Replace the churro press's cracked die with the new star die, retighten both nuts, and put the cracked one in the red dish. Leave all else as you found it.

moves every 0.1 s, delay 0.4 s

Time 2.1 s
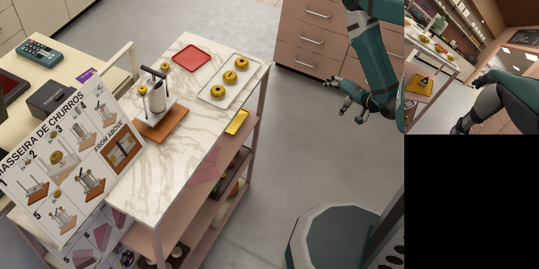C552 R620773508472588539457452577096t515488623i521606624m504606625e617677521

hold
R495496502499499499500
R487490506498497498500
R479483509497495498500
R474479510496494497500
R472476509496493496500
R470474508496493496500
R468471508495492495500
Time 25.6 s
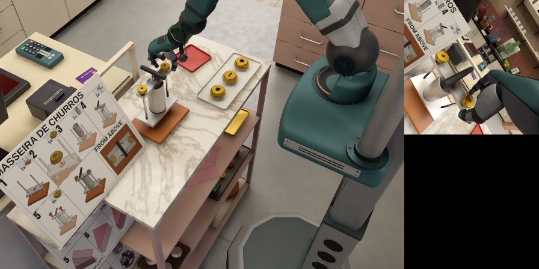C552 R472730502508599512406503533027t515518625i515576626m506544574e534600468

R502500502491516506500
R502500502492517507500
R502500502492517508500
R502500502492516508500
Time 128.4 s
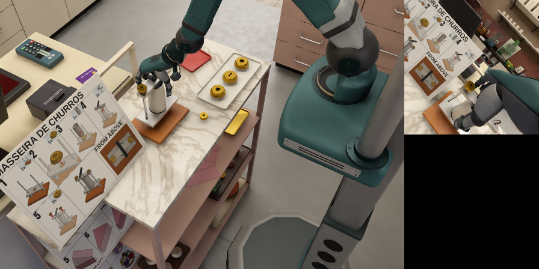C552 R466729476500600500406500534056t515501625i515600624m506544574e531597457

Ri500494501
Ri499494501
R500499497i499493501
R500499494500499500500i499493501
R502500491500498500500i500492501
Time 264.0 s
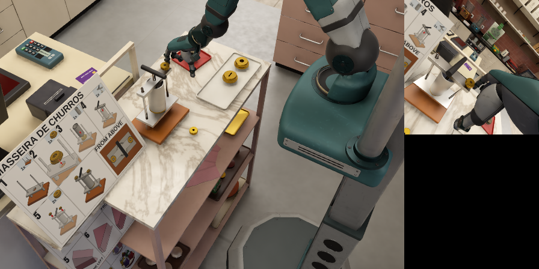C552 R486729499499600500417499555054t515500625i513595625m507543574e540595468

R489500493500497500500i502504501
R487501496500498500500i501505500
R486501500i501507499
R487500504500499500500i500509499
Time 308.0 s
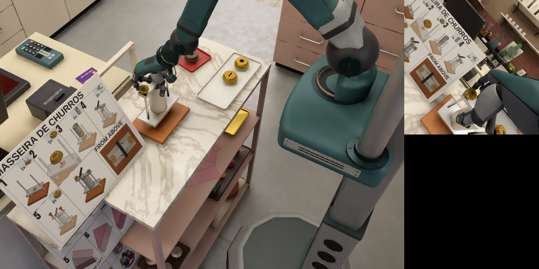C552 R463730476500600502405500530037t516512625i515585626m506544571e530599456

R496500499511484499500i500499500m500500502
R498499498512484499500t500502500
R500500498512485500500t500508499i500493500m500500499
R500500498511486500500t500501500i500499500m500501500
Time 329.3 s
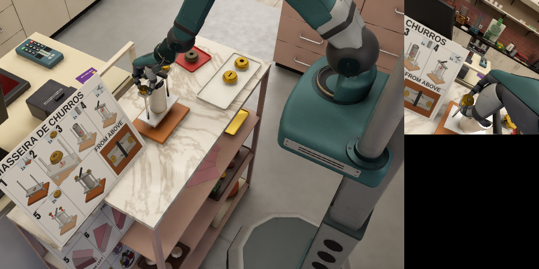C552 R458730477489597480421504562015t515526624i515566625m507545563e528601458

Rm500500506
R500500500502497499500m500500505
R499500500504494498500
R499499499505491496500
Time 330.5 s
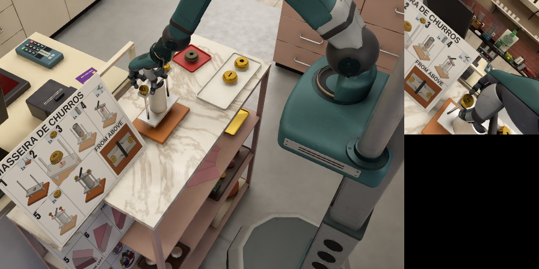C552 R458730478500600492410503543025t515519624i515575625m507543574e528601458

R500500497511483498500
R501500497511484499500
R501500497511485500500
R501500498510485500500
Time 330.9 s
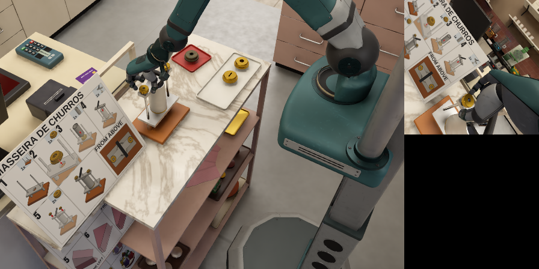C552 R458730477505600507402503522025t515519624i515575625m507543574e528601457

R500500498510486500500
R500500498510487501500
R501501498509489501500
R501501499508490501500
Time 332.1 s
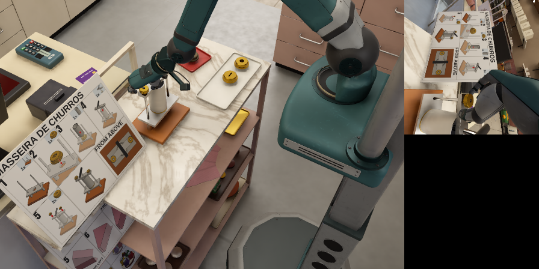C552 R458730477490589544404503472025t515519624i515575625m507543574e527601454

Rt500505500i500495500
Rt500505500i500495500
Rt500504500i500495500
Rt500504500i500495500
Rt500504500i500494500
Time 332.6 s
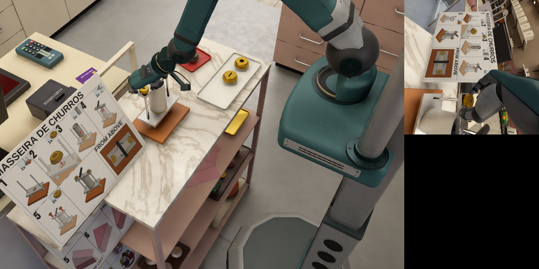C552 R458730477490589544404504472020t515522624i515572625m507543574e527601454

Rt500502499i501497499
Rt501510497i502489497m500500498
Rt501517495i503483494m500500497
Rt501512497i502488497
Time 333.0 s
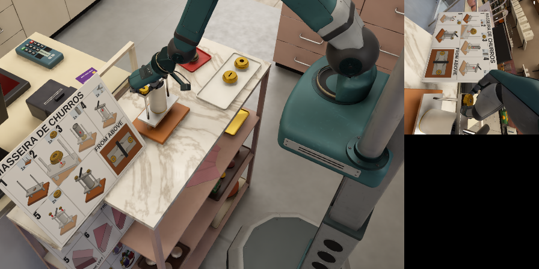C552 R458730476490589544404503472014t515526625i515567626m507543574e527601454

R500500500t501513497i502487496m500500497
Rt500514496i502484495m500500497
Rt501517495i503482494m500500497
Rt501519495i503481494m500500497
Rt500512497i502487496m500500497
R499500499498502500500t500511497m500500497
R499500500496504499500t500513497i502485496m500500497
R499500500494506499500t500512497i502487497m500500497
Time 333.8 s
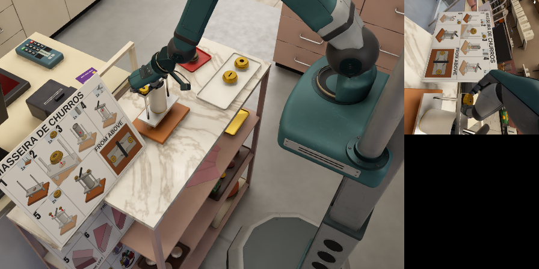C552 R458730477491589544404504472012t516528624i515566625m507543569e527601454

R499500500493508499500t500508498i501491498m500501498
R499499501492509499500
R499499502492510498500m500501499
R499499503491512499500t502509498
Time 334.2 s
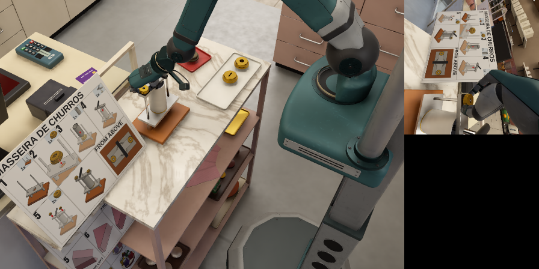C552 R458730477493590542403504475012t515528624i515566625m507543565e527601454

R500499503490513499500
R500499503489514500500
R499499503489515500500
R500499503489516501500
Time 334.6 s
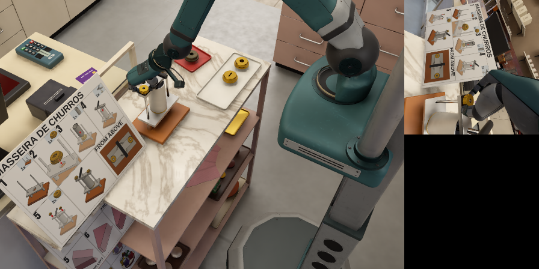C552 R458730477499594533401503487013t514527624i515565625m507544563e527600455

R500499503489517501500
R500499503489517502500
R500499503489517503500
R501499503490516503500
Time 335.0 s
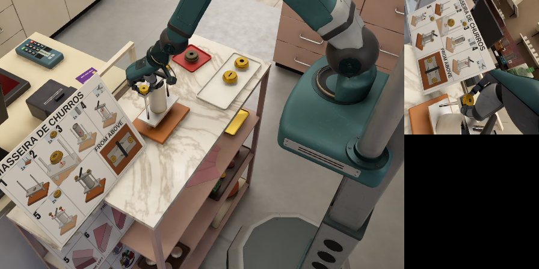C552 R458730477504598518400503506013t514527624i515565625m507545563e528601456

R501500503491516504500t502511498
R501500503491515504500t502510498i501492498
R502500502492514504500i501493498
R501500502492513504500
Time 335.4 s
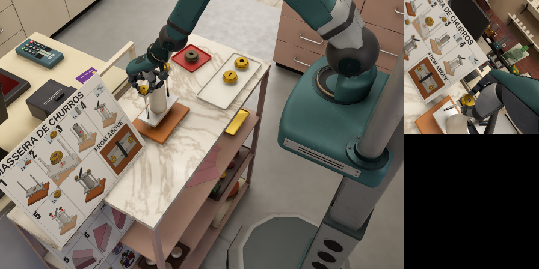C552 R458730477504600501404503529013t514527624i515565625m507545563e528601457

R501501501493512504500
R501500501494510504500
R501500501495508504500
R500500501497505502500
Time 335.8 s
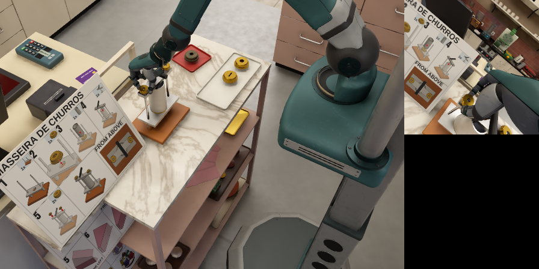C552 R458730477498599489412503548013t514527624i515565625m507545563e528601458

hold
R500500500
Rt503510497
Rt503508498i501494499
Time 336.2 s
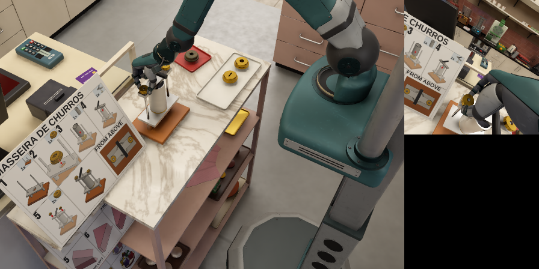C552 R458730477490598481420504560013t514527624i515565625m507545563e529601458

Rt501503500i500498500
Rt500499500i500501500
Rt500497500i500503500
Rt500495500i500505500
Rt500492500i500508500m500499505
Rt501494500i500506500m500499506
Rt501497500m499500506
Rm499500506
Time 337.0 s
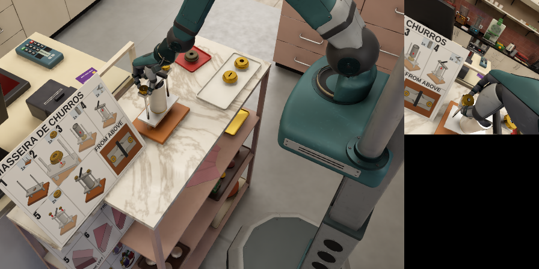C552 R458730477489597480421504562015t514525624i515567625m507545563e529601458

Rm500500506
hold
R500500500502497499500m500500502
R499499500504494498500
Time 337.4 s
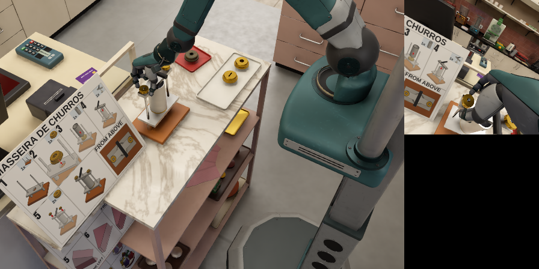C552 R458730477489597480421504562025t515519624i515574625m507544568e529601458

R499499500505492497500
R499500499506490496500
R499500498507488495500
R499500498508487496500
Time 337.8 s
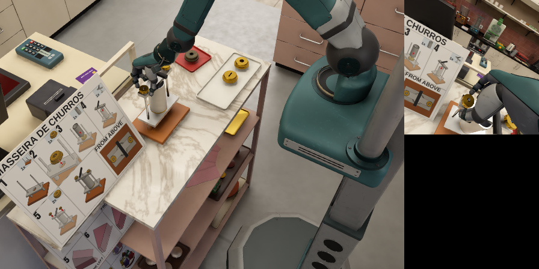C552 R458730477490598481421504561025t515519624i515575625m507543574e528601458

R499500499509486496500
R499500499509485496500
R499500498510484496500
R500500497510483497500
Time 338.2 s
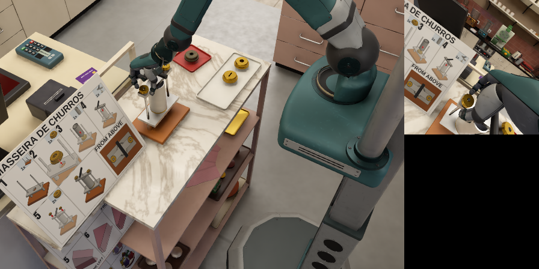C552 R458730477497599488413503549025t515519624i515575625m506543574e528601458

R500500497511483497500
R500500497511483498500
R500500498511484499500
R500500498511485500500
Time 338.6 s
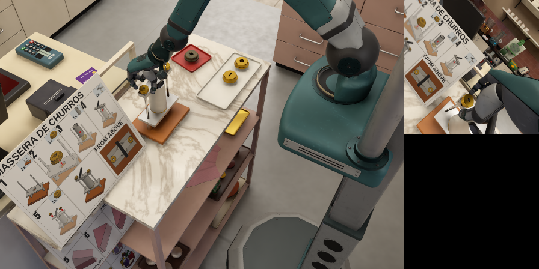C552 R458730477504600501405503530025t515519624i515575625m506543574e528601457

R501500498510485500500
R501500497510486500500
R501500498510487501500
R501501498509488501500
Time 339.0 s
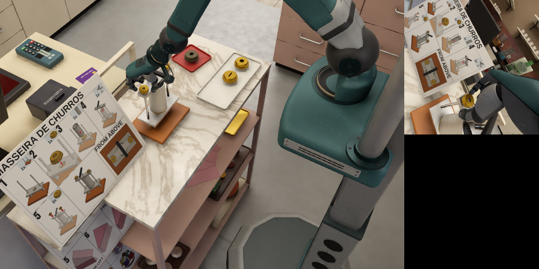C552 R458730477504598517400503507025t515519624i515575625m506543574e528601456

R501501499508490501500
R501501499507491502500
R501501499507493502500
R501501499506494501500
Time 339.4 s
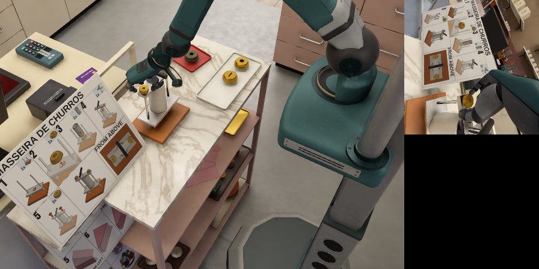C552 R458730477499595532401503488025t515519624i515575625m506543574e528600455

R500500499503496501500
hold
hold
R500500501500500500500t500505500i500495500
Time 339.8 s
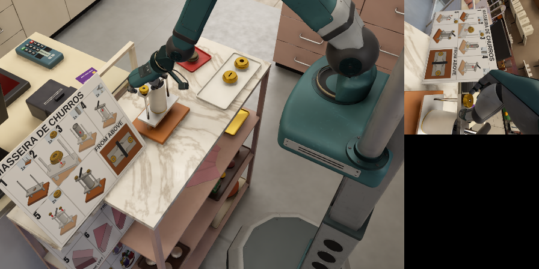C552 R458730477492590542403503475025t515519624i515575625m506543574e527601454

hold
Rt500505500i500495500
Rt500505500i500495500
Rt500504500i500495500
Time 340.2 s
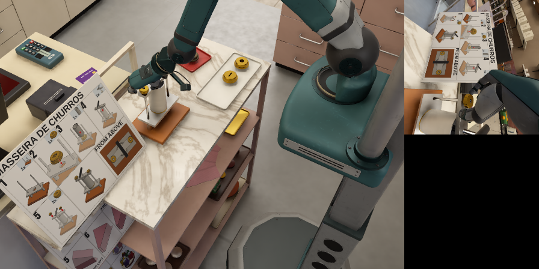C552 R458730476490589544404503472025t515519624i515574625m506543574e527601454

Rt500504500i500495500
Rt500499500i500494500
R500500500t500503499i500496499
Rt501511497i502489497m500500498
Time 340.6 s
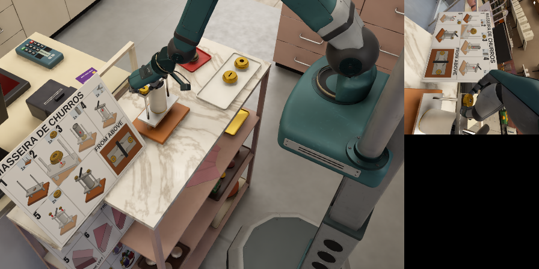C552 R458730477490589544404503472016t515525625i515569626m506543574e527601454

Rt502520494i503483494m500500497
Rt502522493i503480493m500500497
Rm500500497
Ri503479493m500500497
Rm500500497
Rt501520494m500500497
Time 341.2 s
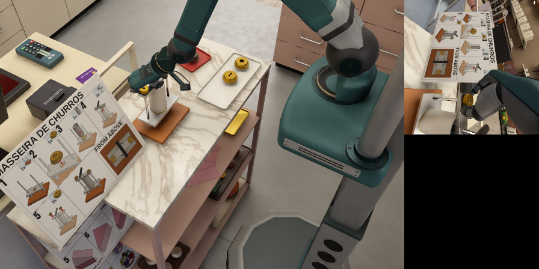C552 R458730477490589544404503472012t515527624i515566625m506544572e527601454

hold
Rt501515496i503485495m500500497
Rt500509498i502490497m500500497
R500501499
Rm500501498
Rt500510498
Rt500512497i502487496m500501499
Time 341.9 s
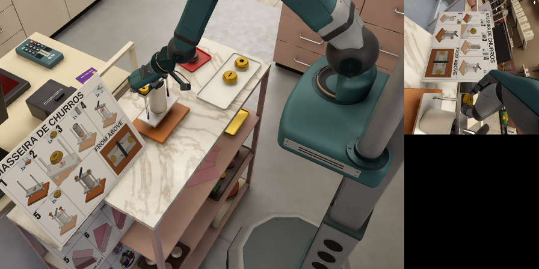C552 R458730477490589544404504472011t516528624i515565625m506544566e527601454

Rt500514496i502485495
R500501499499501500500t501517495i503482494
R499501499497503499500t501519494i503480493
R499500500495505499500t502520494i504479493
R499500500494507499500
R499500501493508499500t501518495i503481494
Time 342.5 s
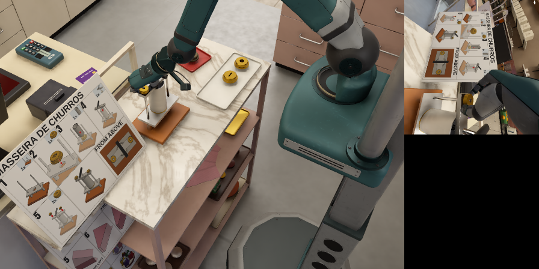C552 R458730477491589544404504472012t515528624i515566625m506545563e527601454

R499500501491510498500t501515496i501485495
R499500501490511498500t502517495i502483495
R499500502490512499500t503512497i502488497m500500499
R499499502490513500500t503509498i501491498
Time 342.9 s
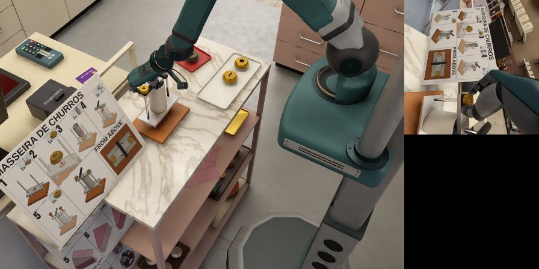C552 R458730477495592538402503480012t515528624i516565625m506545563e527601454

R500500502489515500500t503512497i501489497
R500500503489516500500t504514496i502487496
R500500503489516501500t504516496i502485496
R500500503489517502500t504515496i502486496
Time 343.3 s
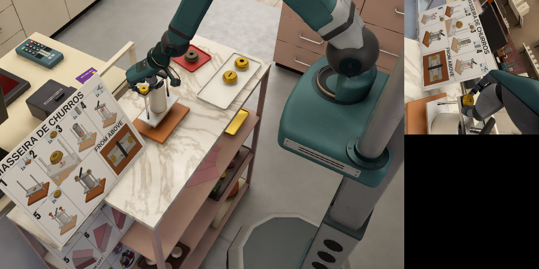C552 R458730477502597526400503495012t513528624i515565625m506545563e527601455

R501500503489517502500t503510498i501492498
R501500503490517503500
R501500502490516503500
R501500502491516504500t503510498
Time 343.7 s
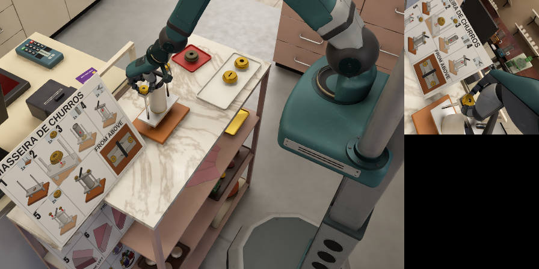C552 R458730477505599510402503517012t514528624i515565625m506545562e528601456

R501500502491515504500
R501500502492513504500
R501500501493512504500
R501500501494511504500
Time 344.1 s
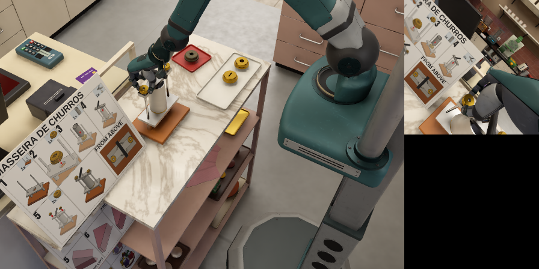C552 R458730477502600494408504539013t514527624i515565625m506545562e528601457

R501500501495509504500t504510498
R500500501496507503500
R500500501
Rt503511497i501490497m500500501
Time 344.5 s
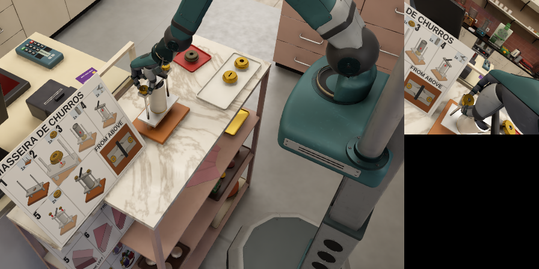C552 R458730477494598484417504555013t514527624i515565625m506545562e528601458

Rt503513497i502488497
Rt503516496i502486496
Rt502509498i501493498
Rt500501500i500499500m500500499
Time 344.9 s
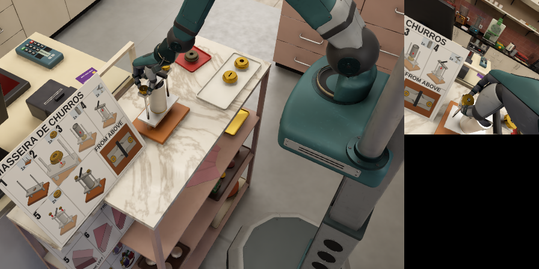C552 R458730477489597480421504562013t515527624i515565625m506545562e528601458

Rt500498500i500502500
Rt500496500i500504500
Rt500492500i500508500m500500502
Ri500508500m500499507
Rt500496500i500505500m500498508
Rt501499500m500498508
Rm500500506
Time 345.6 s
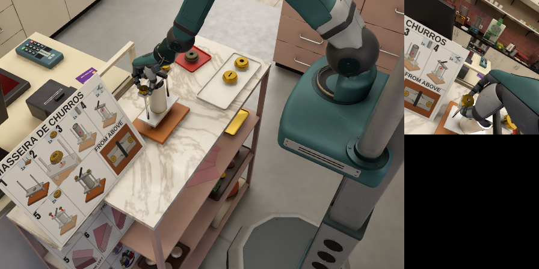C552 R458730477489597480421504562017t514524625i515568625m507545562e528601458

hold
R500500500501499500500
R500500499502496498500
R499500499504493497500m500500501
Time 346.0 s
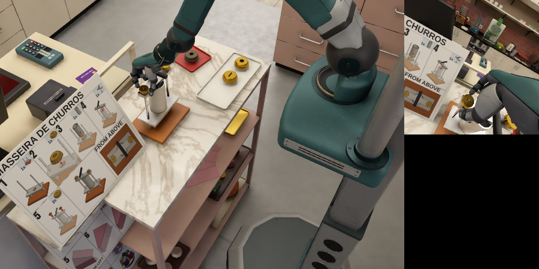C552 R458730477489597480421504562024t515519625i515574625m507542571e528601458

R498500499506490496500
R499500499507489496500
R499500499507487496500
R499499498508486496500
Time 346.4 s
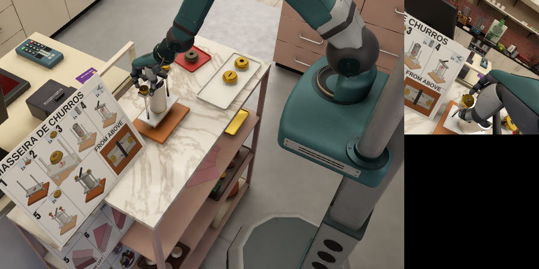C552 R458730477491598482419504559025t515519625i515574625m507543574e528601458

R499500498509485496500
R499500498509484496500
R500500498510484497500
R500500498510483497500
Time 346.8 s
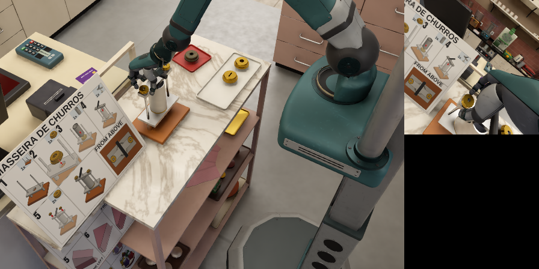C552 R458730477499600491411503545025t515519625i515574625m507543574e528601458

R500500498511483498500
R500500498511483498500
R500500497511484499500
R500500497510485500500
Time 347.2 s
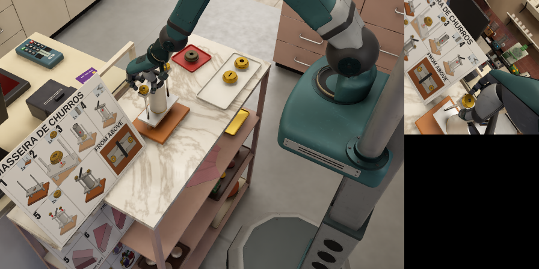C552 R458730477504600505403503524025t515519625i515574625m507543574e528601457

R501500497510486500500
R501500498510487501500
R501500499510488501500
R501501498509489501500
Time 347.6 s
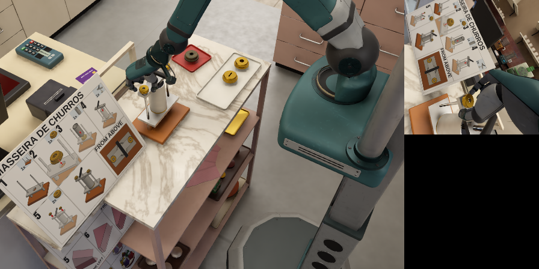C552 R458730477504598521400504501025t515519625i515574625m507543574e528601456

R501501498508491501500
R501501498507492502500
R501501499506493502500
R501500499505495501500
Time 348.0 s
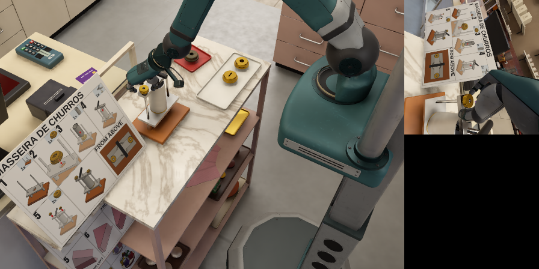C552 R458730477498594535401504484025t515519625i515574625m507543574e527600455

hold
R500500500
hold
Rt500506500i500495500
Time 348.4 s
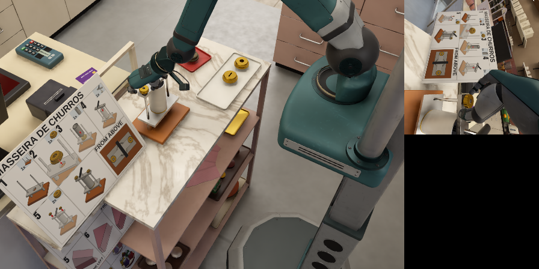C552 R458730476491590543404503473025t515519625i515574625m507543574e527601454

hold
Rt500506500
Rt500505500i500495500
Rt500505500
Rt500505500i500495500
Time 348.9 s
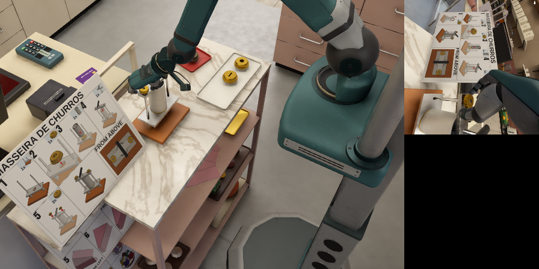C552 R458730476490589544404504472021t515521625i515572625m507543574e527601454

Rt499500500i500495500
Rt500504499i501497500
Rt501513496i502489497m500500498
R500500500500500500500t502523493i503481494m500500497
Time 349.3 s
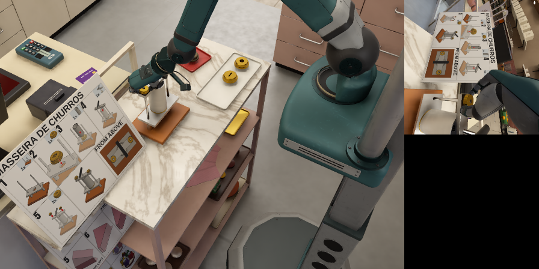C552 R458730476490589544404504472014t515527625i515567625m507543574e527601454

Rt502525491i504478491m500500497
Rt502525491i504476491m500500497
Rm500500497
Rt501524492m500500497
Rm500500497
R499501499499501500500
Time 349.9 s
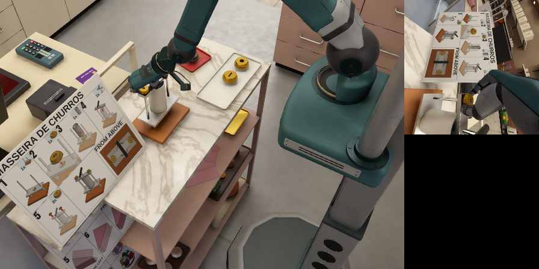C552 R458730477490589544404504472011t516528624i515566625m507543571e527601454

R499500500497503500500m500500497
R499500500495505499500
R498500500494507499500m500500497
R498500501493508499500
R499499501492510499500
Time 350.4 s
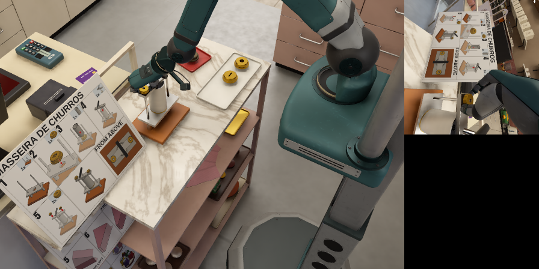C552 R458730477491590543404504473011t516529624i515566625m507543567e527601454

R499499501491511498500m500501499
R499499502490513499500
R499499502490514499500
R499499503489515500500
